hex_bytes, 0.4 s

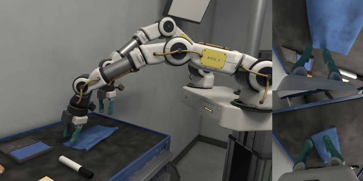R -120 259 829, -1 100 0, 88 0 -47, 30. L -214 299 636, -26 97 4, 75 23 -62, 27. Camera 334, 1 19 98, 100 -5 0

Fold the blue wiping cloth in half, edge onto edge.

BF09CB5FB806800A2695D7F1833723839872D7AA0C
